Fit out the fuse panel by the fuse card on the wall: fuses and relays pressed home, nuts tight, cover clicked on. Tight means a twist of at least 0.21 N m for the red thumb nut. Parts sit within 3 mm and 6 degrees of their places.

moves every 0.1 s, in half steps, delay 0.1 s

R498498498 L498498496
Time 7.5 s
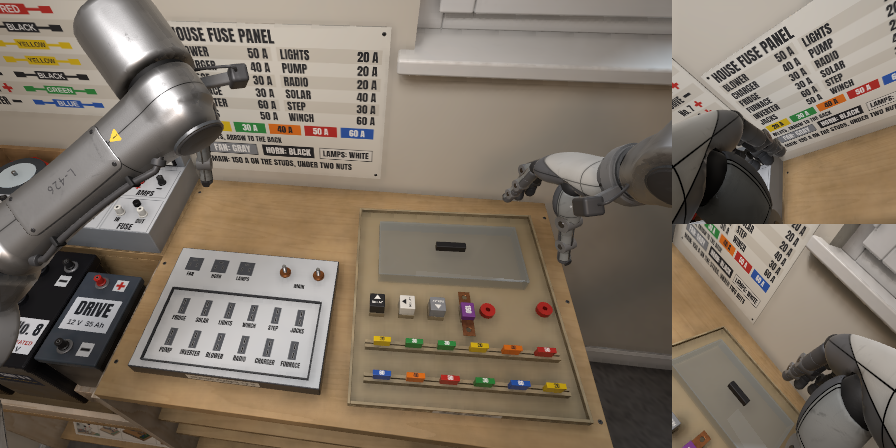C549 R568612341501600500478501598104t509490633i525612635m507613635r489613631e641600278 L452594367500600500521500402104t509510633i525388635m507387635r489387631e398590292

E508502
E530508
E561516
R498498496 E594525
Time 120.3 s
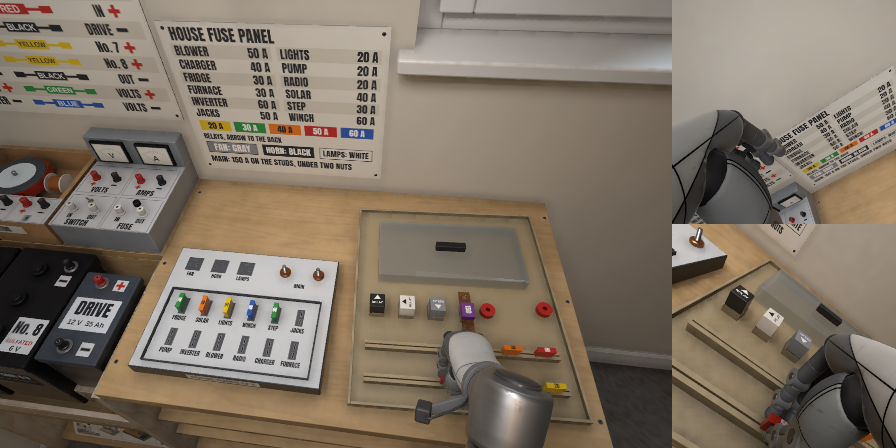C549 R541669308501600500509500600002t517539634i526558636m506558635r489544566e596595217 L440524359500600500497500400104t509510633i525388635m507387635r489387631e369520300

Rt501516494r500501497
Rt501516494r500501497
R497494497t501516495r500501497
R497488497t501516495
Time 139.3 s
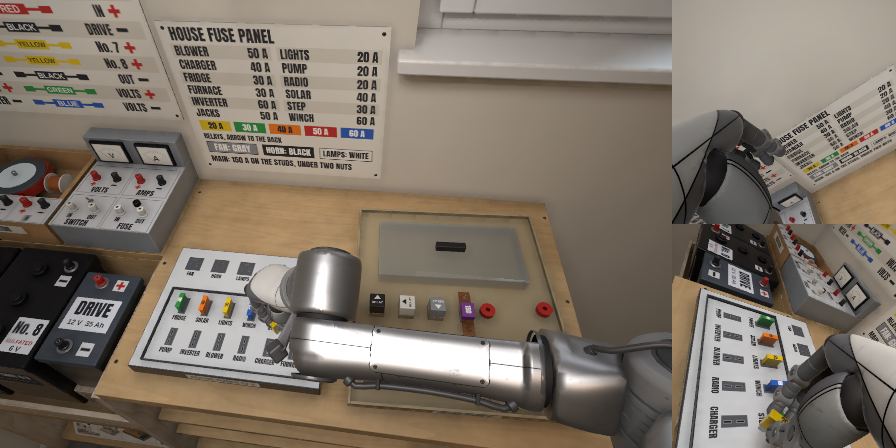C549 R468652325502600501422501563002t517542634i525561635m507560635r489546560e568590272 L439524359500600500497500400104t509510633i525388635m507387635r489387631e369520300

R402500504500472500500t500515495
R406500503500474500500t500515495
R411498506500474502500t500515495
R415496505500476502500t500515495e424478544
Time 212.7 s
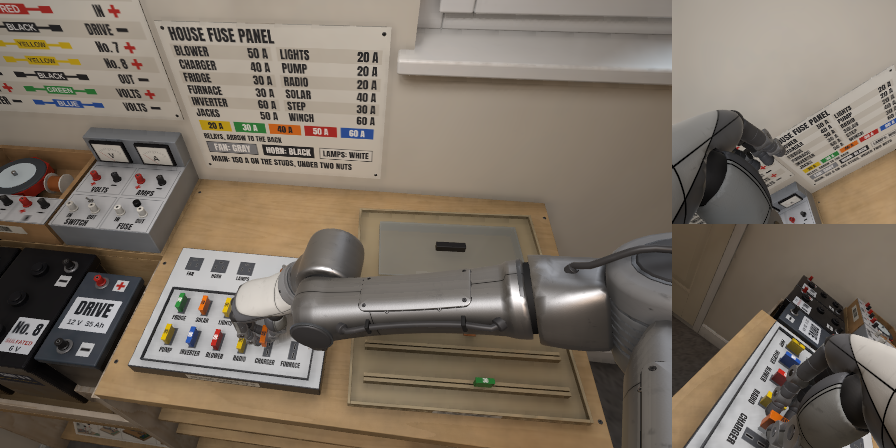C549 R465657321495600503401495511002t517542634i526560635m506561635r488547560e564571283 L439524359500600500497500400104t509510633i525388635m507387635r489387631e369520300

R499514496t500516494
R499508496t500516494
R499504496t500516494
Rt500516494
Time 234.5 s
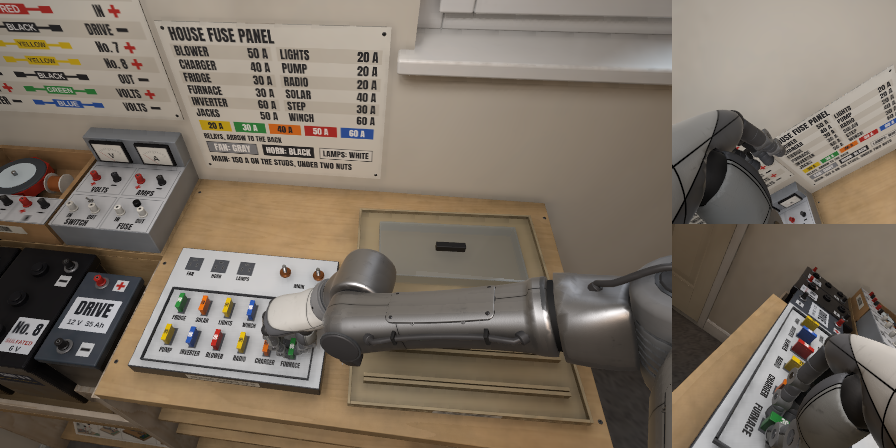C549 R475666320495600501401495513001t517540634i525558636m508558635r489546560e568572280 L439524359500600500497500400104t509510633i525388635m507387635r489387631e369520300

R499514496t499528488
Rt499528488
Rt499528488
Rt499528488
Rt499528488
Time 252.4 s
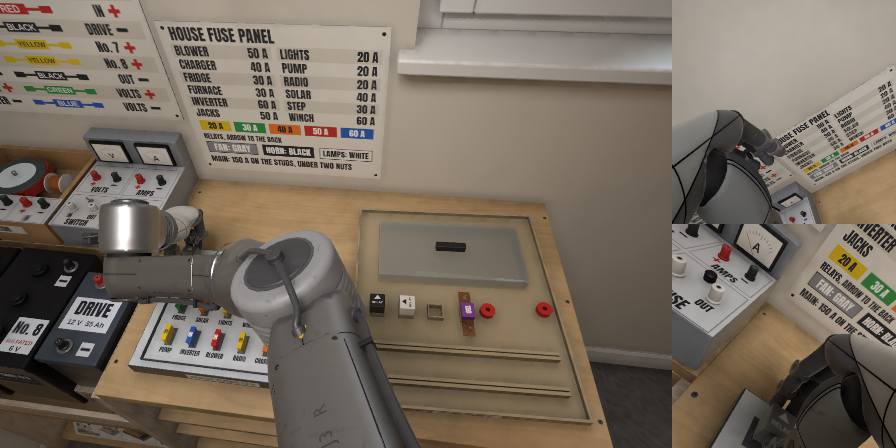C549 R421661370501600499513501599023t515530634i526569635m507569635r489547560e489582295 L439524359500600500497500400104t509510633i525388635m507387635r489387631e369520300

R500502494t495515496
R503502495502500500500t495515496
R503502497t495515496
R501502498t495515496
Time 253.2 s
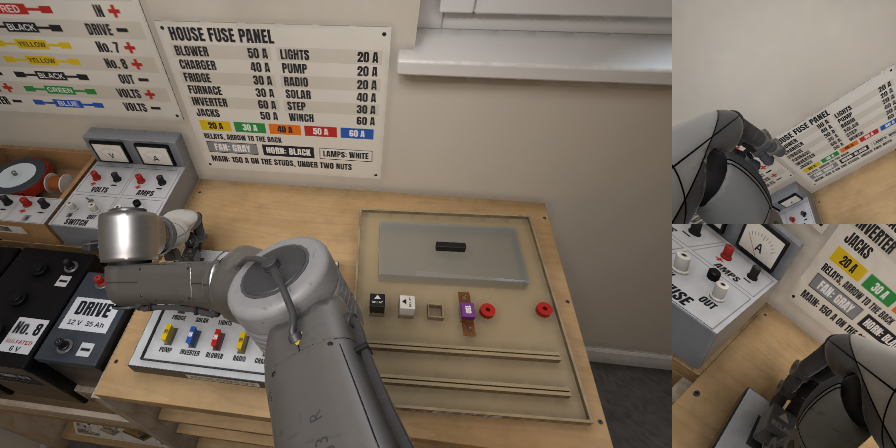C549 R421663370501600502513498599023t515530634i526569635m507569635r489547560e489584294 L439524359500600500497500400104t509510633i525388635m507387635r489387631e369520300

R503506497t495515496
R503506497t495515496
R501496498t495515496
Rt495515496
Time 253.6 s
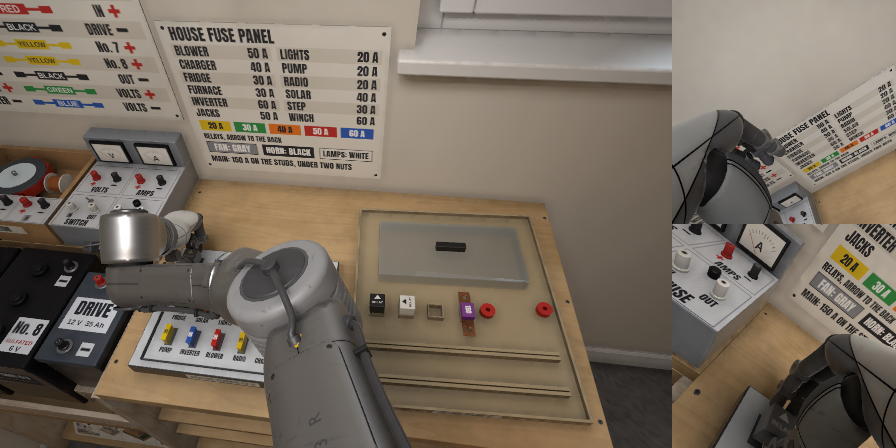C549 R421664370501600502513498599023t515530634i526569635m507569635r489547560e488584293 L439524359500600500497500400104t509510633i525388635m507387635r489387631e369520300

Rt495516496m500493498
R503496497t495516496
Rt495516496
Rt494516496
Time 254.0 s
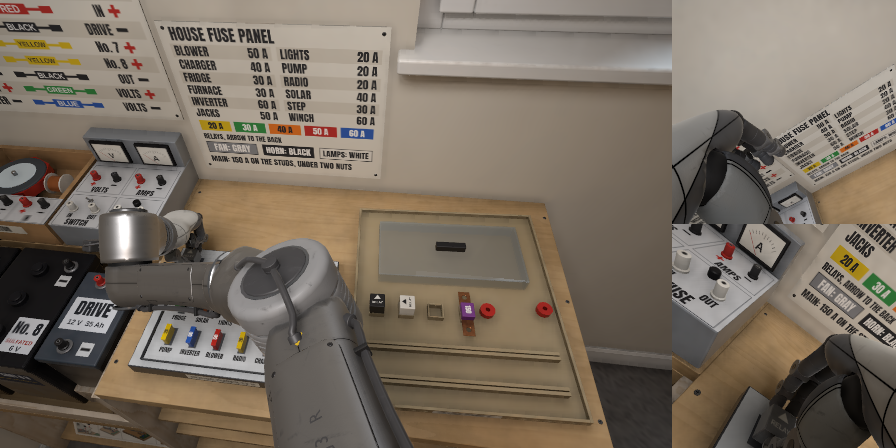C549 R421663370501600502513498599023t515530634i526569635m507569636r489547560e488584294 L439524359500600500497500400104t509510633i525388635m507387635r489387631e369520300

Rt496522493i499489496m499490496
R503500497t498532487i498484494m499485493
R503502497t498533487
R501504498t498533487i497484494m499484493
R501506498t498533487
R501508498t498533487
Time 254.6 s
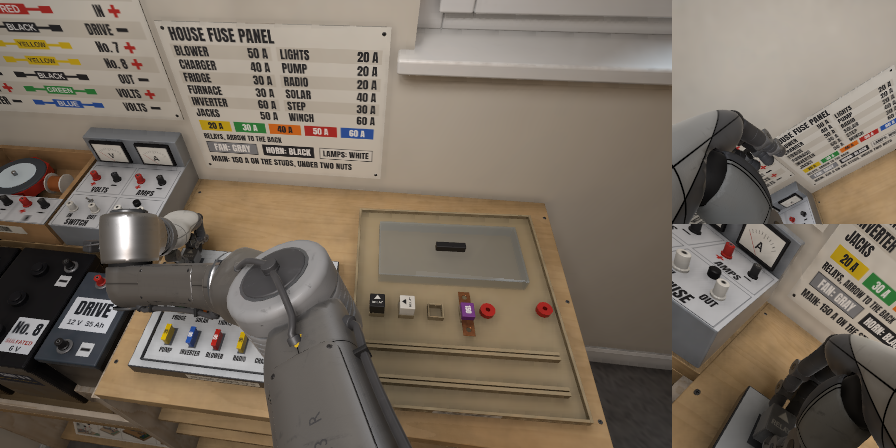C549 R421664370501600502513498599022t515531634i526569635m507569635r489547560e488585293 L439524359500600500497500400104t509510633i525388635m507387635r489387631e369520300

R501510498t498533487i498483494
R503512497t498533487
R503514497t497533487
R503514497t497533487
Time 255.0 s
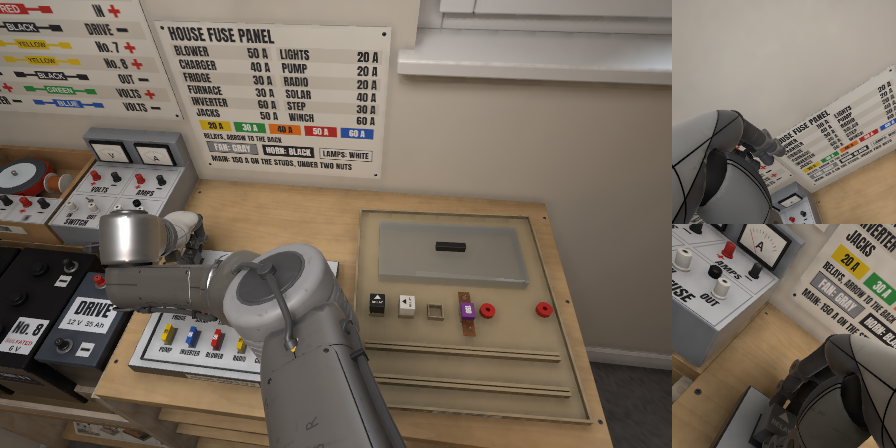C549 R421664370501600502513498599022t515531634i526568635m507569635r489547560e488585293 L439524359500600500497500400104t509510633i525388635m507387635r489387631e369520300

R503516497t497533488
R503518497t497533488
R503518497t497533488
R503516497t497533487m499485494
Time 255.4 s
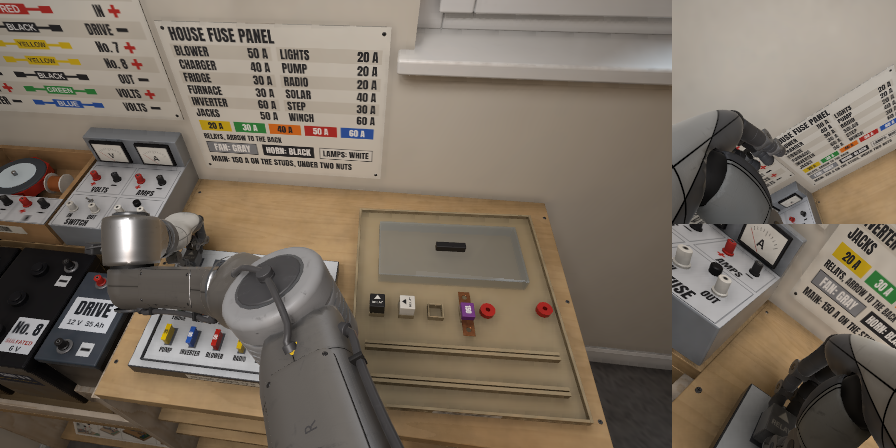C549 R421665370501600502513498599022t515530634i526568635m507569635r489547560e487586293 L439524359500600500497500400104t509510633i525388635m507387635r489387631e369520300

R503516495t497533487
Rt497533487
Rt504534487m499483493
R503516497t504534487
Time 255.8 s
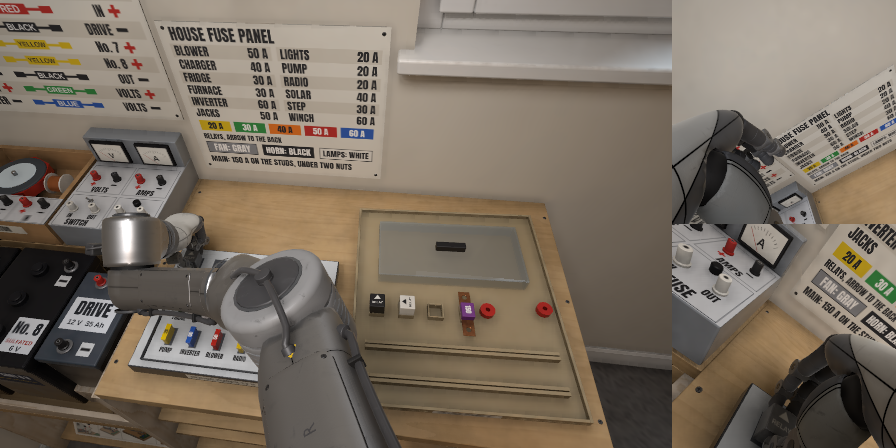C549 R421665370501600502513498599022t515531634i526568635m507569635r489547560e487586292 L439524359500600500497500400104t509510633i525388635m507387635r489387631e369520300

Rt504534487
Rt504534487
Rt503530490i497486496m499485494
R503510495t503526491i497488496m499487495
R503506495t502524493i498489497m499488496
R503502495t502522494i498489497m499489496
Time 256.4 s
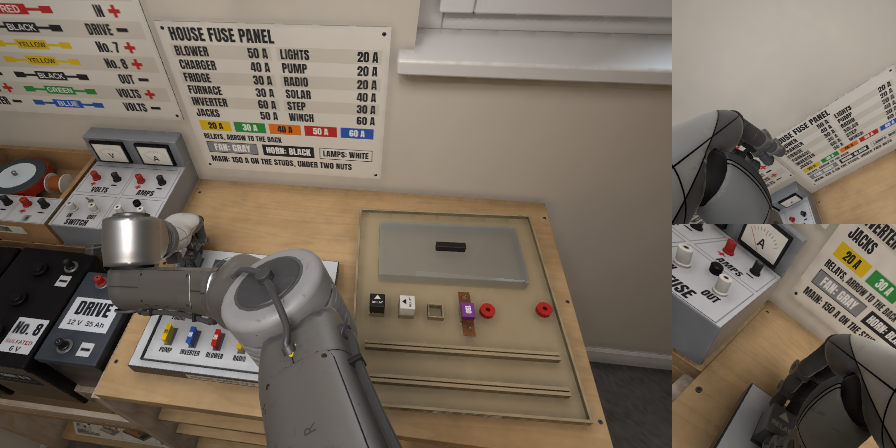C549 R421665370501600502513498599022t515530634i525569635m507569635r489547560e487586292 L439524359500600500497500400104t509510633i525388635m507387635r489387631e369520300

R503498495t502521494i499490497
R503496495t502520494m499490496
Rt502520494i499491497
R503496497t502519495
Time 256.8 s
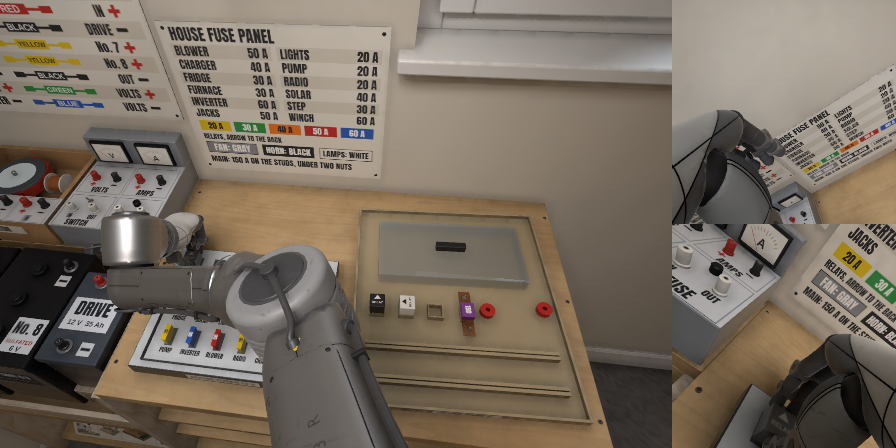C549 R421665370501600502513498599022t515530634i526569635m507569636r489547560e488586293 L439524359500600500497500400104t509510633i525388635m507387635r489387631e369520300

Rt502519495m500490496
Rt502519495
Rt502519495
Rt501511498i499495499m499494498
R503498495t500502500i500499500m500499500
Rt500499500i500501500m500501500
R503498497
R503494497i500500499m500500499
R503488497t500499500i500501500m500501500
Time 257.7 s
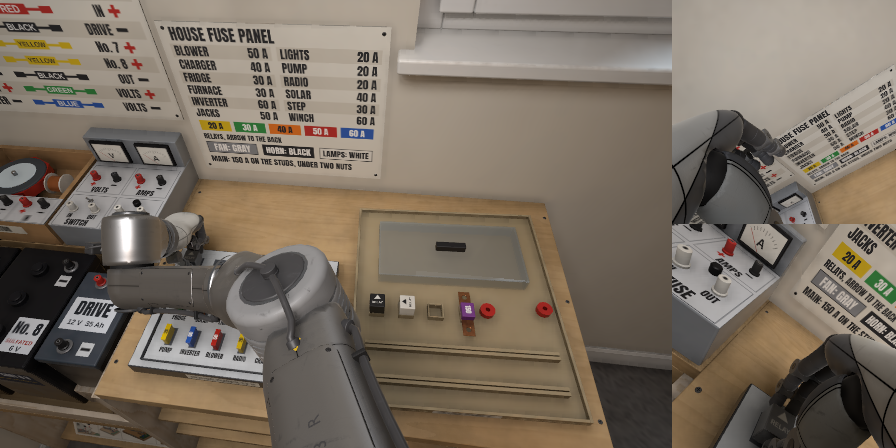C549 R421665370501600502513498599026t515528634i526571636m507571636r489547560e488586293 L439524359500600500497500400104t509510633i525388635m507387635r489387631e369520300

R503480497t499496500i500504500m500504500
R503472495t499492499i500508500m500509499r500498504
R501468496i500508500m500508500r500497507
R501466498t500497500r500497507e502478510
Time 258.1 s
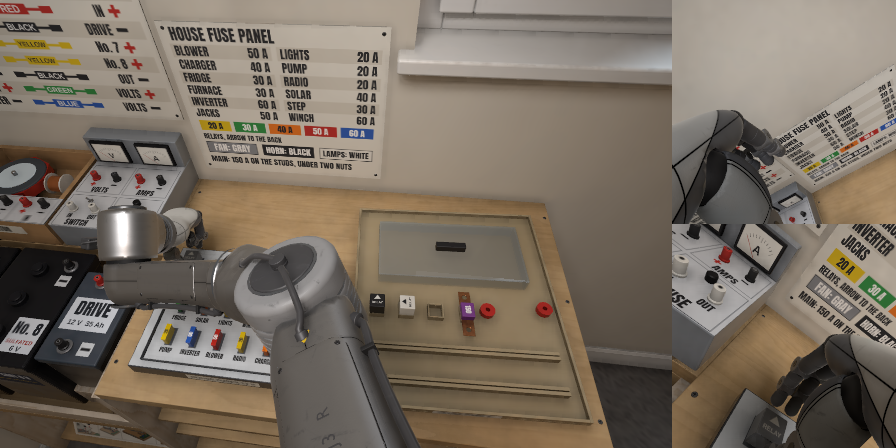C549 R421661370501600502513498599037t514523634i526576635m507577635r489545562e490584294 L439524359500600500497500400104t509510633i525388635m507387635r489387631e369520300

R504470499i499502500m500501500r500499506
R504482499r500500504
Rr500500503
hold
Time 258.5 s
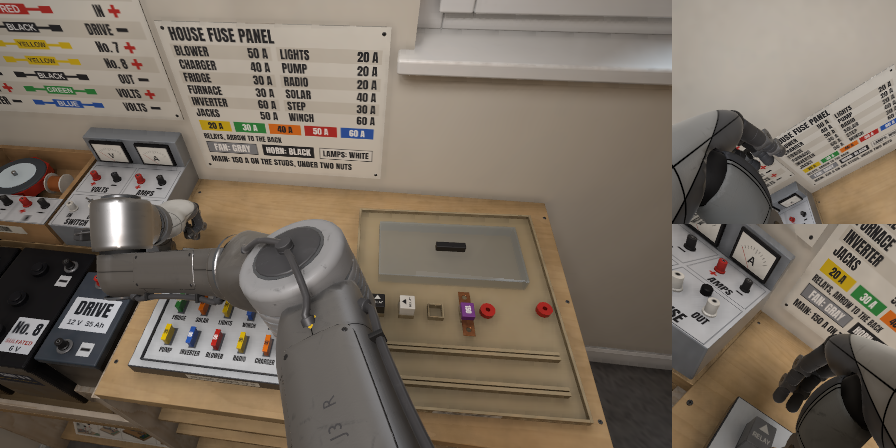C549 R421656370501600502513498599042t514521634i525580635m507579635r489544570e492580296 L439524359500600500497500400104t509510633i525388635m507387635r489387631e369520300

Rr500500501
R507496494m500501500
R516490492498500500500
R532484488t500499500i500501500
R553478482496498501500
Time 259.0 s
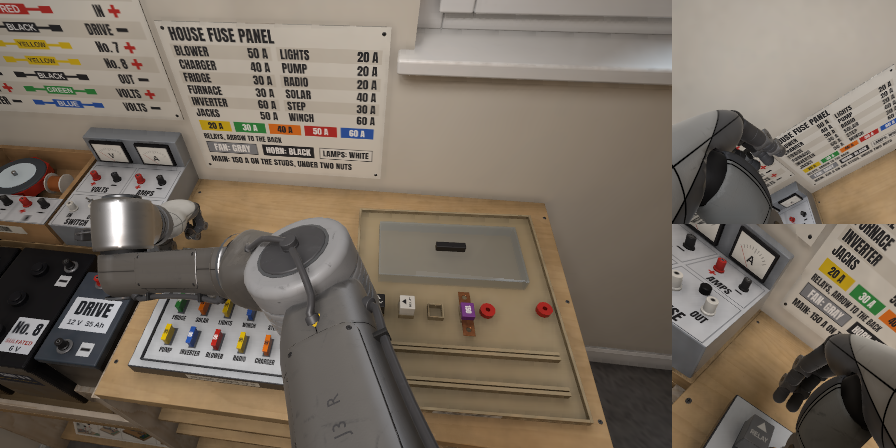C549 R422655369501600502513498599042t514521634i525580635m507580635r489544571e494580297 L439524359500600500497500400104t509510633i525388635m507387635r489387631e369520300

R573480477
R586488474e591488508
R592498473498498500500
R595500470
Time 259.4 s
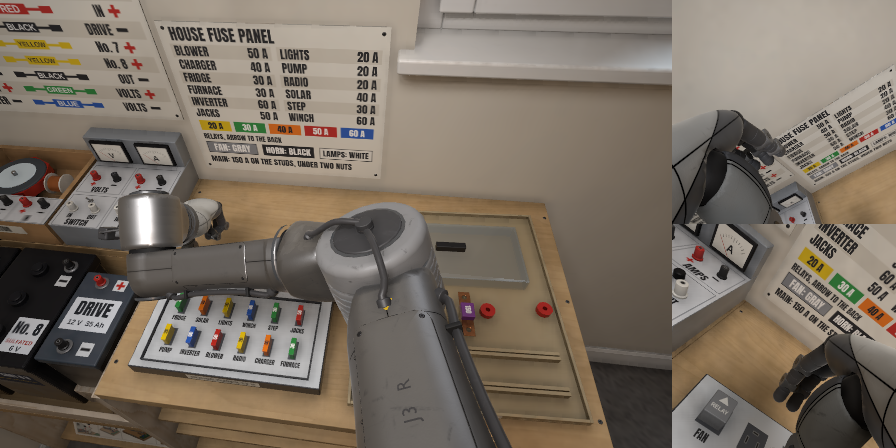C549 R436652365501600501512499599043t514521634i525581635m507580635r489544571e511577299 L439524359500600500497500400104t509510633i525388635m507387635r489387631e369520300

R599500469e597492490
R604500470
R606502471498498499500
R604500470e594488472
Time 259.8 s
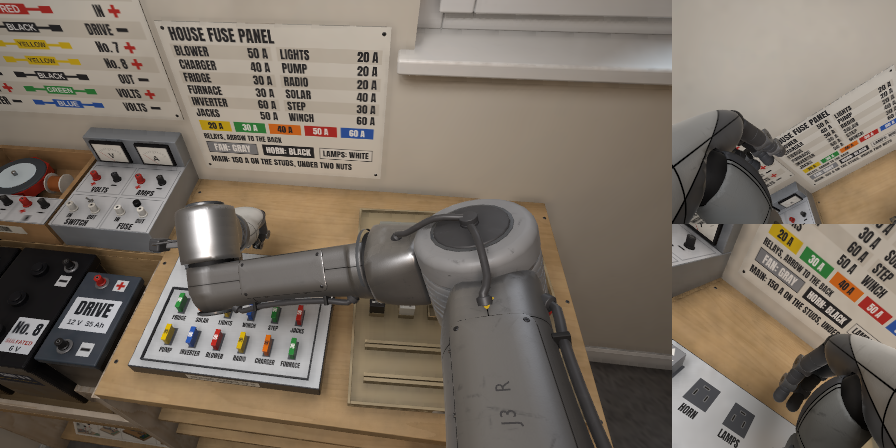C549 R456652359501600500511500599043t514521634i525581635m507580635r489544571e533576296 L439524359500600500497500400104t509510633i525388635m507387635r489387631e369520300

R601500468
R600500471
R598502473498498500500e581486463
R592500473
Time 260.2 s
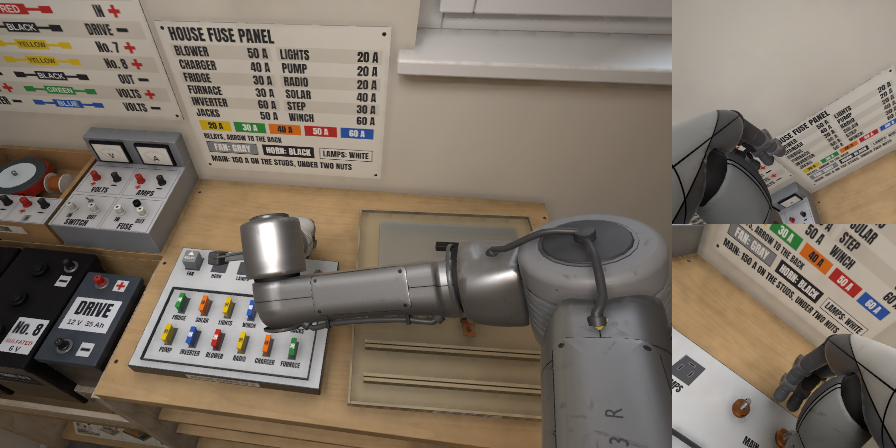C549 R478653353501600500510500599043t514521634i525581635m507580635r489544571e553574289 L439524359500600500497500400104t509510633i525388635m507387635r489387631e369520300

R586502472
R580502476e557486463
R573502479
R563502480500498500500
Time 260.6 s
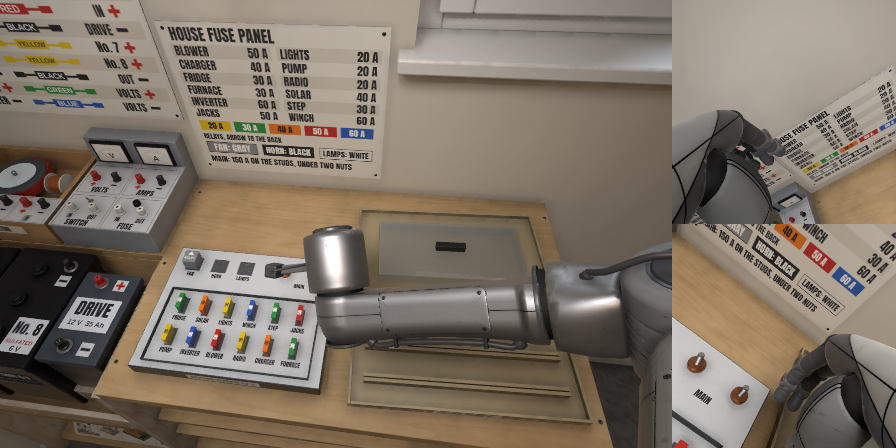C549 R497653348501600500509500600043t514521634i525581635m507580635r489544571e568570280 L439524359500600500497500400104t509510633i525388635m507387635r489387631e369520300

R555506482
R547516484e525498477
R540530486
R528540489
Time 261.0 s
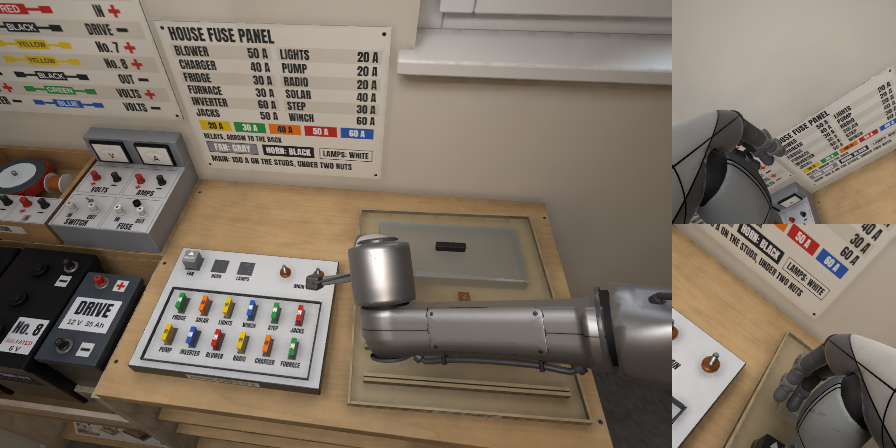C549 R509655344501600500508500600043t514521634i525581635m507580635r489544571e577569273 L439524359500600500497500400104t509510633i525388635m507387635r489387631e369520300

R516544492
R505538497
R500530498
R498522499
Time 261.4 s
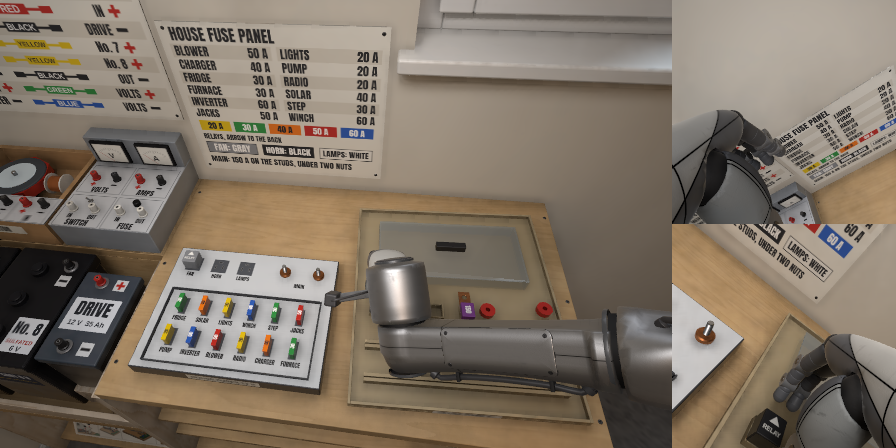C549 R514664343501600499508501600043t514521634i525581635m507580635r489544571e578574270 L440524359500600500497500400104t509510633i525388635m507387635r489387631e369520300

R499518496
R499510496
R498502499
hold
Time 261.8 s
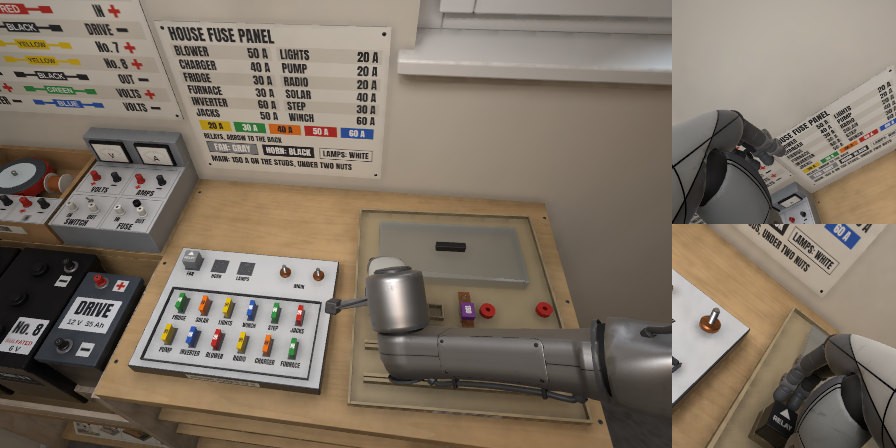C549 R514668343501600499508501600043t514521634i525581635m507580635r489544571e577577270 L439524359500600500497500400104t509510633i525388635m507387635r489387631e369520300

R498498499
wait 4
R496498499
hold
hold
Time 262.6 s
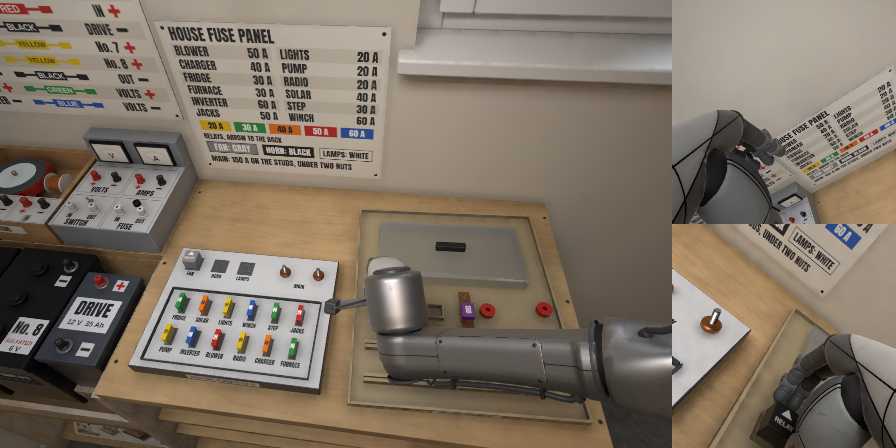C549 R513669343501600499508500600043t514521634i525581635m507580635r489544571e577577270 L439524359500600500497500400104t509510633i525388635m507387635r489387631e369520300

hold
Rt501504500i500497500m500497500
R498496500500500498500t500503500i500499500m500499500
Rt501508499i500497500m500497500r500500499
Rt500502500r500500501
R500498498t501504500i500495500m500495500r500500501
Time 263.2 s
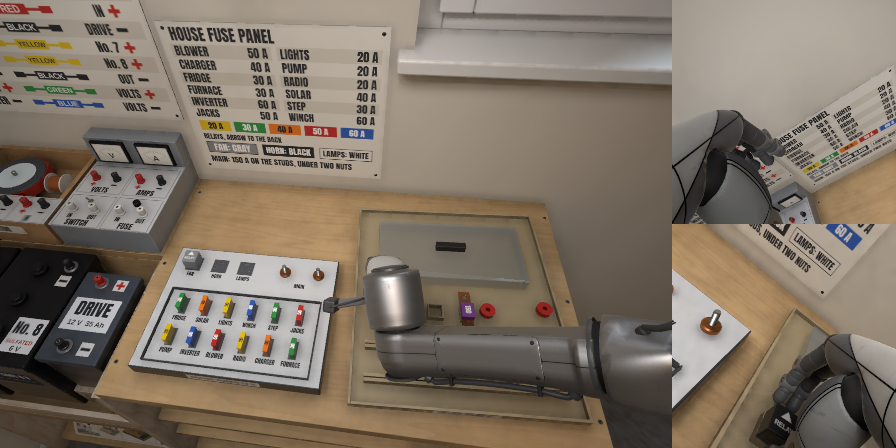C549 R513668344501600499508501600038t514524634i525579635m507579635r489544571e576577271 L439524359500600500497500400104t509510633i525388635m507387635r489387631e369520300

Rt500503500i500495500m500495500r500500501
Rt501504500i500495500m500495500
Rt501504500i500495500m500495500
Ri500495500m500495500
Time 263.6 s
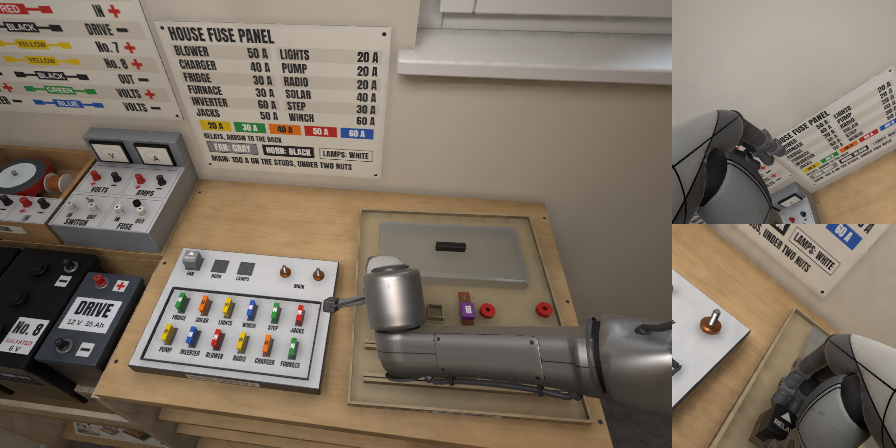C549 R513668344501600499508501600028t515529634i525573635m507573635r489544572e576577271 L439524359500600500497500400104t509510633i525388635m507387635r489387631e369520300

Rt500499500i500498500m499500500
Rt500506499i500498499m500498499r500500499
Rt501513497i499496499m500496498r500500497
Rt502517495i499494498m500493497
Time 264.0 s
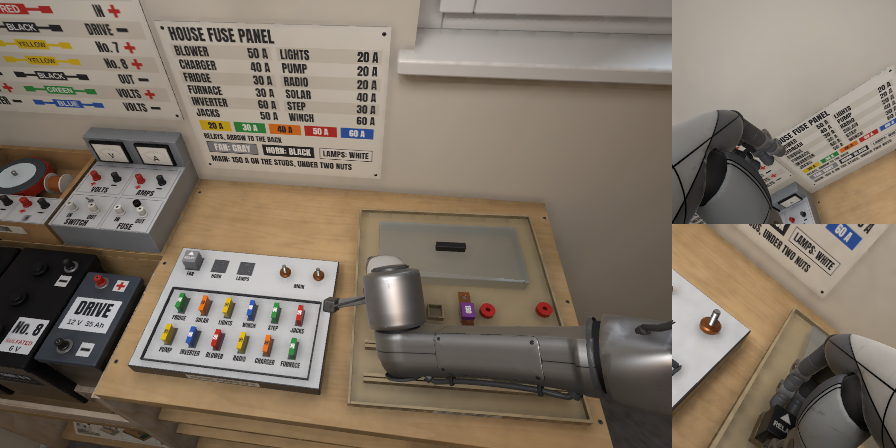C549 R513668344501600499508501600026t515529634i525571636m507571635r489544572e576577271 L439524359500600500497500400104t509510633i525388635m507387635r489387631e369520300

Rt501515496i499493498r500500497
Rt501515496i499491498m499491497r500500497
Rt501515496r500500497
R500494500t501515496r500500497
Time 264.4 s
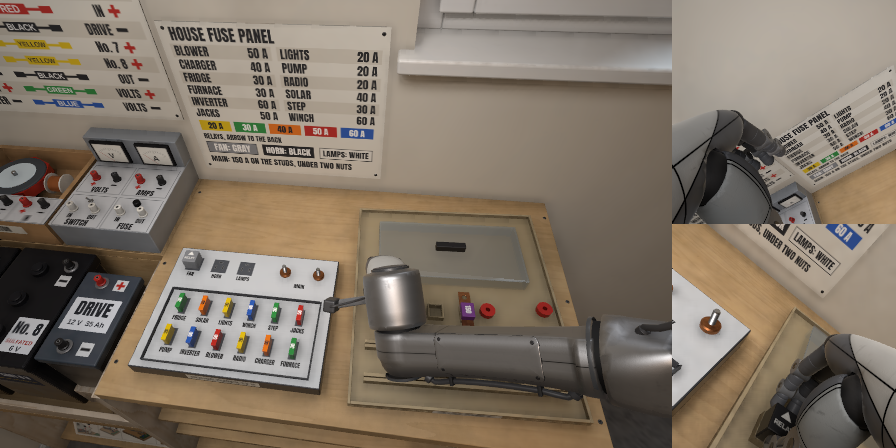C549 R514668344501600499508501600023t515531634i525571635m507571635r489544568e576577271 L439524359500600500497500400104t509510633i525388635m507387635r489387631e369520300

R500488500t501515496r500500497e498488507
R498478499t501515496r500501497
R496464499t501515496r500501497
R492450500t501515496r500501497
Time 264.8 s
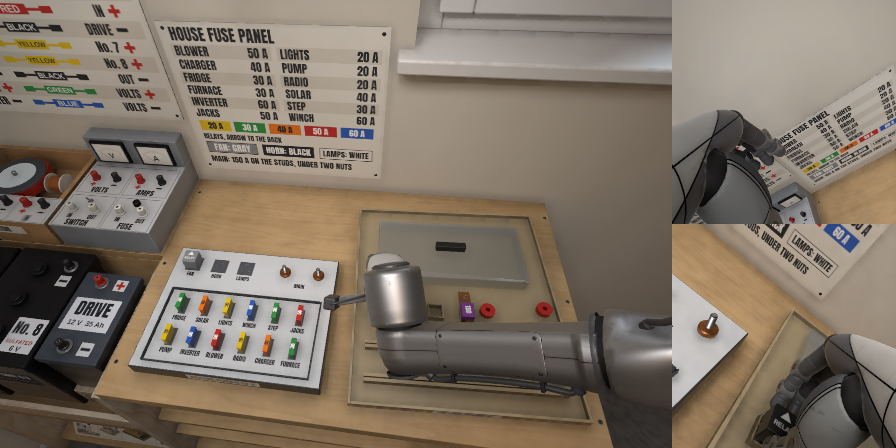C549 R514666344501600499508501600023t515531634i525570636m507570635r489544564e577575271 L439524359500600500497500400104t509510633i525388635m507387635r489387631e369520300

R478424503t501515496r500501498
R465410507t501516496e491448523
R452430512500502500500t501516496r500502499
R442466517t501516496m500493498
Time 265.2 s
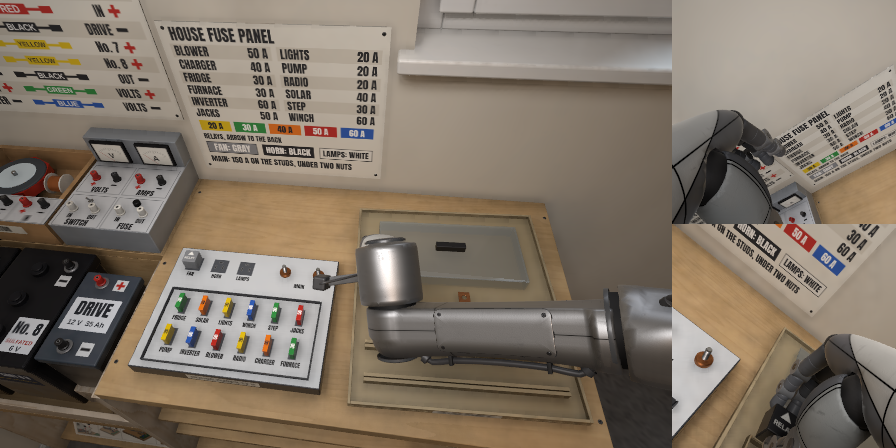C549 R510652345501600500508500600023t515531634i525570636m507570635r489545561e577567273 L440524359500600500497500400104t509510633i525388635m507387635r489387631e369520300

R429490520t501516496e446508547
R419496523t501516496
R409496525500502500500t501515496
R402496527t501515496e416516550
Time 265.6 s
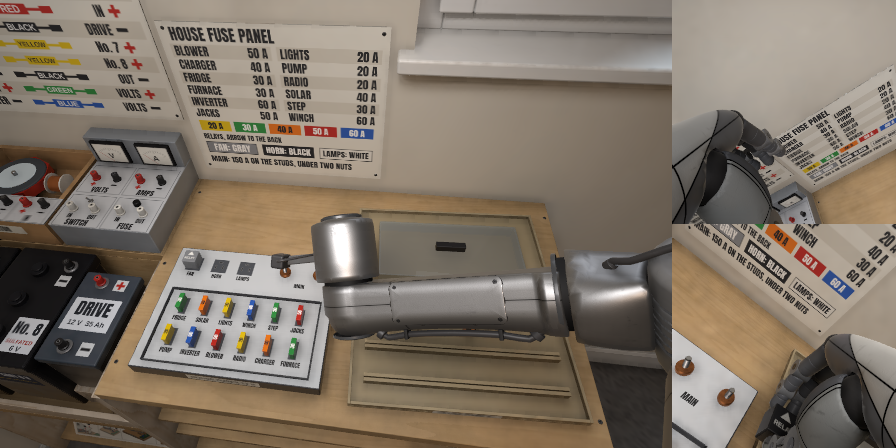C549 R496648349501600499509501600023t515531634i525570636m507570636r489547560e567567282 L439524359500600500497500400104t509510633i525388635m507387635r489387631e369520300

R396496528t501515496
R392498529502502500500t501515496e401516548
R392498529t501515496
R394498529502502500500t501515496
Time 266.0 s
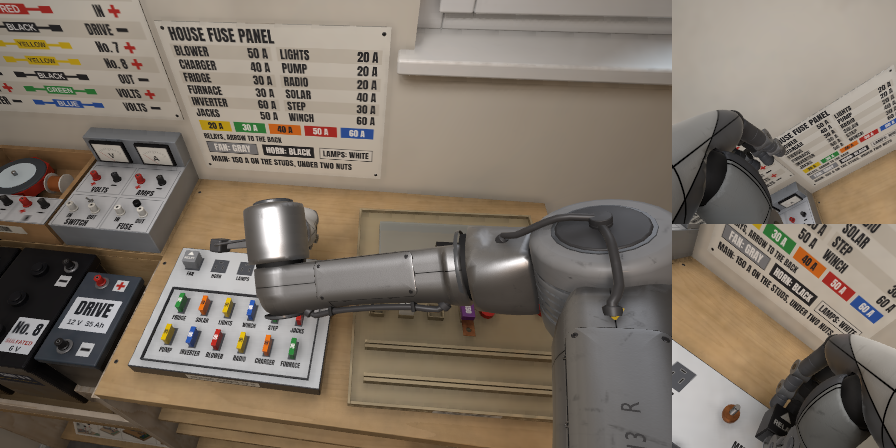C549 R474648356501600499511501599023t515531634i525570636m507570636r489547560e549570292 L439524359500600500497500400104t509510633i525388635m507387635r489387631e369520300

R400496527t501515496e397510526
R407498525t501515496
R419496523502502501500t501515496
R428500518t501515496
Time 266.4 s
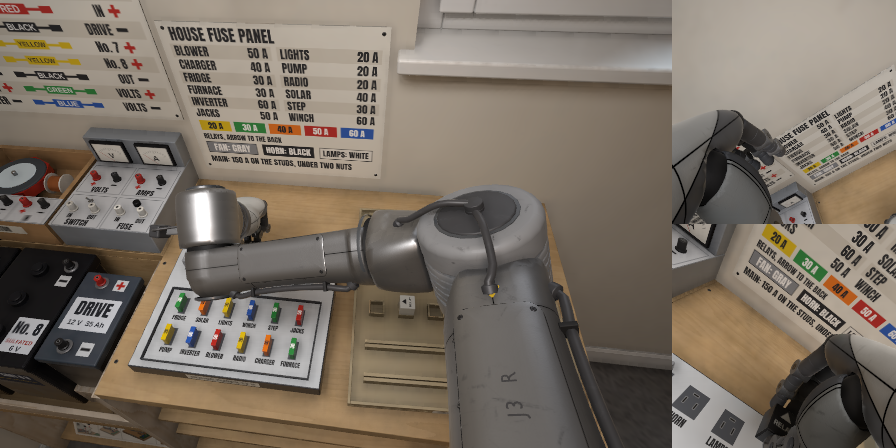C549 R453648363501600499512501599023t515531634i525570636m507570636r489547560e528572298 L439524359500600500497500400104t509510633i525388635m507387635r489387631e369520300

R442506515t501515496e429510506
R453514512t501515496
R461526510504500499500t501515496
R468538506506500499500t501515496
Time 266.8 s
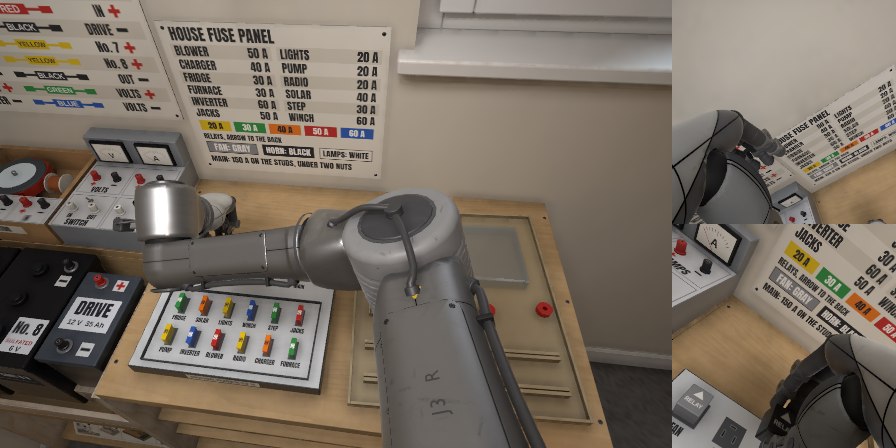C549 R439650367501600499513501599023t515531634i525570636m507570636r489547560e513574299 L439524359500600500497500400104t509510633i525388635m507387635r489387631e369520300

R480540503t501515496
R490534501t501515496
R500524498502500501500t501515496
R503516497t500515496
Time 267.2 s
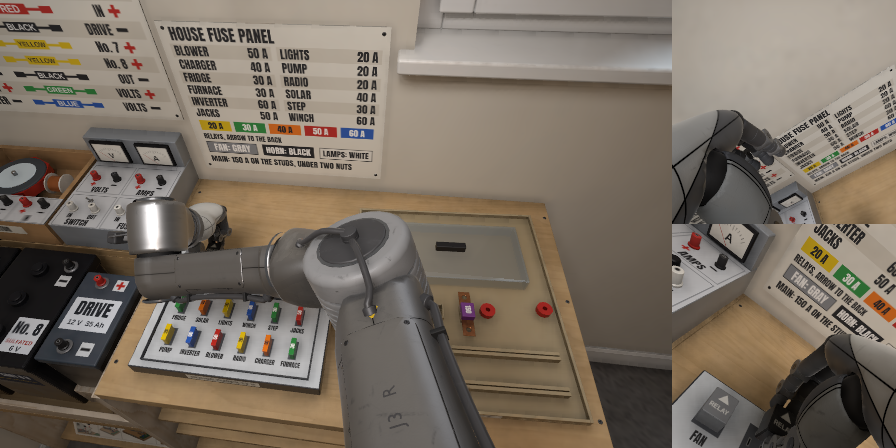C549 R434658368502600501513499599023t515531634i525570636m507570636r489547560e505580297 L439524359500600500497500400104t509510633i525388635m507387635r489387631e369520300

R506508499t500515496
R503504497t500515496
Rt500515496
Rt500515495
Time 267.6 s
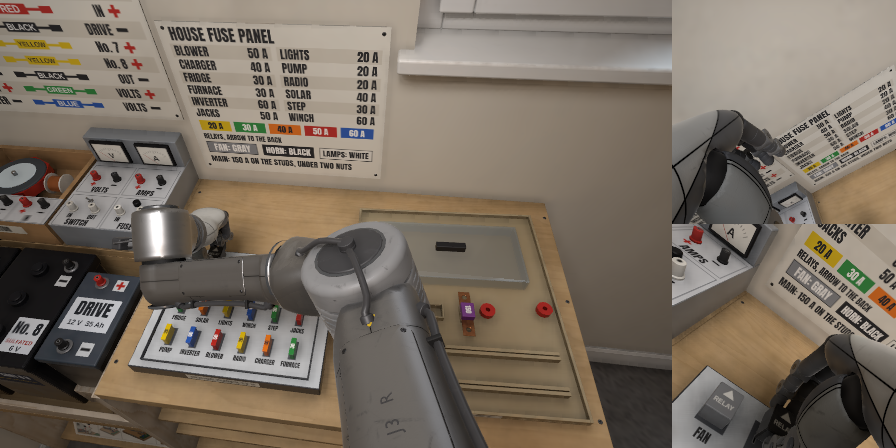C549 R434661368501600502513498599023t515531634i525570636m507570636r489547560e505582297 L439524359500600500497500400104t509510633i525388635m507387635r489387631e369520300

Rt500515495
Rt500515496
Rt500515496
Rt500515496
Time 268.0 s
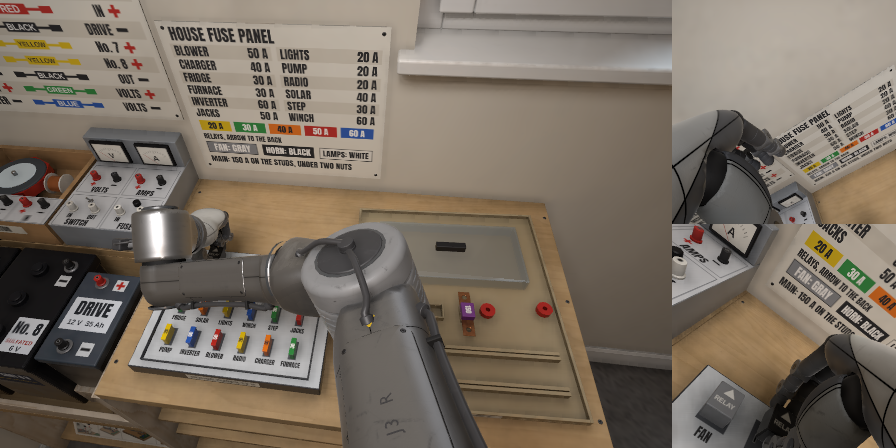C549 R434661368501600502513498599023t515531634i525570636m507570636r489547560e505582297 L439524359500600500497500400104t509510633i525388635m507387635r489387631e369520300

R501498498t500515496
Rt500515496
R503498497t500515496
Rt500515496
Rt500515496
Rt500515496
Rt500515496
Rt500515496
